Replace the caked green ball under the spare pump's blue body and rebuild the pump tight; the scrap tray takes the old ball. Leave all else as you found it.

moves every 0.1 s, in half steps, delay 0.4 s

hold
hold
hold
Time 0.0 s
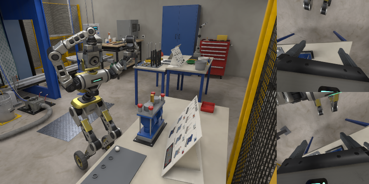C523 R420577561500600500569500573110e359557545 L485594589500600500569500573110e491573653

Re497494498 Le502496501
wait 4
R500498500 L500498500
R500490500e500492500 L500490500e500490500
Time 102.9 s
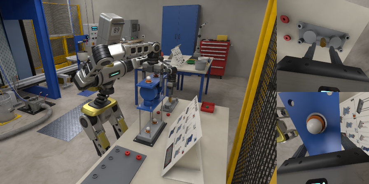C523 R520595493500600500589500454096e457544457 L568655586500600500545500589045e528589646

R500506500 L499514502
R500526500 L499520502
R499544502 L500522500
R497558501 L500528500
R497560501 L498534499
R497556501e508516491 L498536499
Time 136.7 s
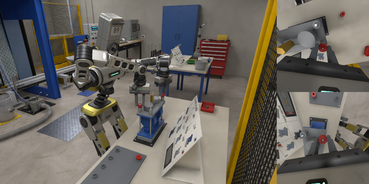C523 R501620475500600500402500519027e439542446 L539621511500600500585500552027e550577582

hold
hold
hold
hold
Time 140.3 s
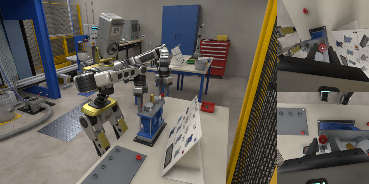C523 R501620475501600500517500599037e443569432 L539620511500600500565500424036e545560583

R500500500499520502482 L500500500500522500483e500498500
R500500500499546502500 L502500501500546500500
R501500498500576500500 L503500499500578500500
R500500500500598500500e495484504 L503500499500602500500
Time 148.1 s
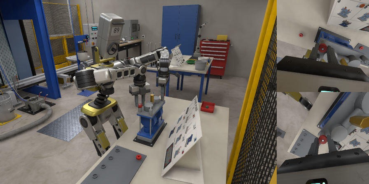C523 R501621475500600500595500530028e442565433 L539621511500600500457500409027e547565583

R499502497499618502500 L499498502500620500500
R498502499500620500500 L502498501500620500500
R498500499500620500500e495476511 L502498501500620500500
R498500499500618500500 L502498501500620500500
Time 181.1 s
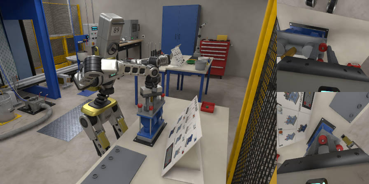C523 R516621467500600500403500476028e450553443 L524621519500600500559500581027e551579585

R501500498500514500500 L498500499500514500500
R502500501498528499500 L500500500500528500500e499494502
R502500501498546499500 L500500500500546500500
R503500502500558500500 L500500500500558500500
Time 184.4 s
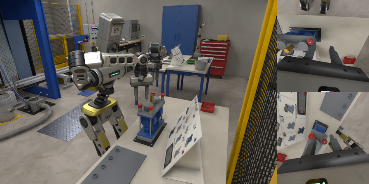C523 R500603461500600500405500470045e434548440 L528601536501600500553500585044e547566601

R486494493500466500500 L500500500500466500500
L498500499500488500500
hold
R500500500499500502500
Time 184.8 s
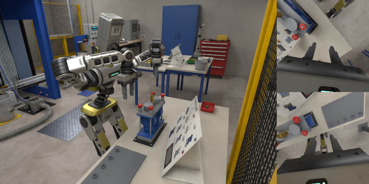C523 R486598456500600500447500415045e419554433 L530597545500600500486500599044e543562613

R500500500
hold
hold
hold
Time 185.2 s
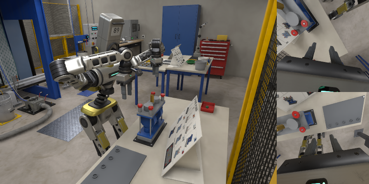C523 R484597456500600500455500410045e417555433 L530597545500600500476500597044e543562613

hold
hold
hold
hold
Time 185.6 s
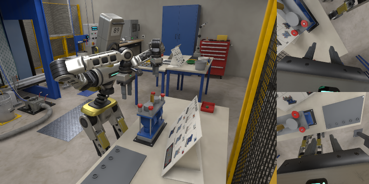C523 R484597456500600500455500410045e417555433 L530597545500600500476500597044e543562613

hold
hold
hold
hold
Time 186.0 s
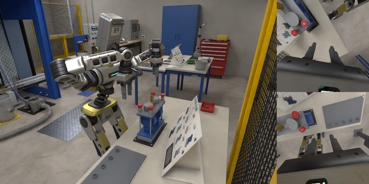C523 R484597456500600500455500410045e417555433 L530597545500600500476500597044e543562613

done
